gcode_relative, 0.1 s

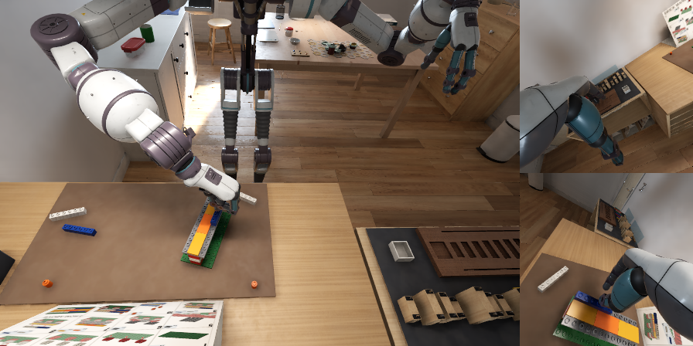R 726 -94 132, 0 0 -100, 34 94 0, 3, tips 22 42 153, 24 75 155, 9 55 93. L 455 544 412, 0 0 -100, -100 0 0, 119, tips 21 13 152, 30 -130 154, 6 -130 154. Base. Camera 1140 -51 748, -66 9 -74, 6 100 6

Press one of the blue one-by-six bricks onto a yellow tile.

T1 G91 G1 X-0.5 Y0.1 Z-0.5 A0.0 B0.0 C0.0 S2.7
